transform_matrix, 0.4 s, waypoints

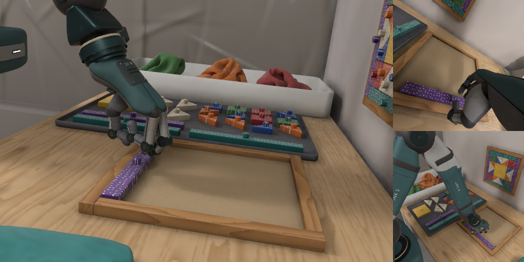R 457 -115 829, -9 11 -99, 90 -41 -13, 11, tips 18 29 106, 17 65 107, 7 44 74. Base. Camera 586 -661 1033, -7 96 -28, 99 10 9
matrix: 0.424 0.901 -0.090 0.457 0.903 -0.414 0.111 -0.115 0.063 -0.128 -0.990 0.829; gripper: 0.011; thumb: 0.018 0.029 0.106; index: 0.017 0.065 0.107; middle: 0.007 0.044 0.074
base: 0.000 0.000 0.000

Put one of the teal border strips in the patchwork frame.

matrix: 0.826 0.552 -0.115 0.449 0.536 -0.705 0.465 -0.052 0.175 -0.445 -0.878 0.851; thumb: 0.018 0.028 0.106; index: 0.017 0.066 0.107; middle: 0.007 0.044 0.073
